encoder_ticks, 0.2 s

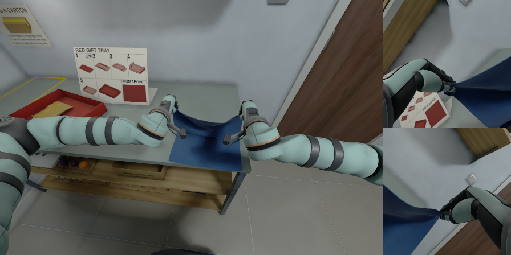R joints 74 52 -68 120 29 -99 120, 591 -104 959, 64 0 -77, 77 0 64, 0, tips 10 38 104, 18 40 105, 4 39 104. L joints 76 60 -72 122 29 -92 121, 594 143 960, 63 0 -78, -78 -1 -63, 0, tips 13 -35 106, 20 -42 105, 3 -40 106. Torso joints 193. Base. Head 8 36. Camera 179 12 1312, 67 11 -73, 14 -99 -3
2887,2637,1270,3413,2380,925,3411,0,10,38,104,18,40,105,4,39,104,2911,2731,1231,3435,2378,999,3429,0,13,-35,106,20,-42,105,3,-40,106,193,0,0,2048,2138,2458

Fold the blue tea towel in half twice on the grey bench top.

2925,2641,1279,3369,2439,971,3372,0,15,54,97,16,27,98,4,35,102,2957,2733,1227,3393,2435,1043,3392,0,15,-59,96,15,-27,98,4,-32,102,193,0,0,2048,2138,2458
